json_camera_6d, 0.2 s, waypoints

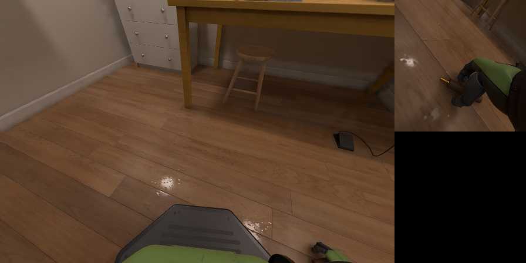R 524 551 556, 0 67 74, -5 -74 67, 52, tips 15 13 124, 23 80 126, 6 80 125, -10 40 66. Base. Head 5 48. Camera 798, 0 -67 -74
{"arm": {"position": [0.524, 0.551, 0.556], "rotation": [-0.999, 0.039, -0.036, -0.053, -0.741, 0.669], "gripper": 0.052, "thumb": [0.015, 0.013, 0.124], "index": [0.023, 0.080, 0.126], "middle": [0.006, 0.080, 0.125], "ring": [-0.010, 0.040, 0.066]}, "base": [0.000, 0.000, 0.000], "head": [0.086, 0.837]}

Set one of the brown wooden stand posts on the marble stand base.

{"arm": {"position": [0.524, 0.552, 0.556], "rotation": [-0.999, 0.040, -0.037, -0.054, -0.741, 0.669], "gripper": 0.035, "thumb": [0.015, 0.024, 0.124], "index": [0.023, 0.070, 0.126], "middle": [0.006, 0.070, 0.125], "ring": [-0.010, 0.040, 0.067]}, "base": [0.000, 0.000, 0.000], "head": [0.087, 0.840]}
